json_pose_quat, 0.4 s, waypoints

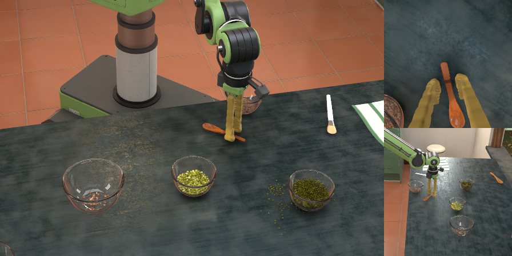R 708 -573 23, 2 1 -100, 4 -100 -1, 24. Camera 1217 -1700 1075, -37 66 -65, 86 51 3
{"arm": {"position": [0.708, -0.573, 0.023], "rotation": [0.006, -1.000, -0.019, -0.009], "gripper": 0.024}}

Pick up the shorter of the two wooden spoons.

{"arm": {"position": [0.697, -0.574, 0.024], "rotation": [0.006, -1.000, -0.018, -0.002]}}
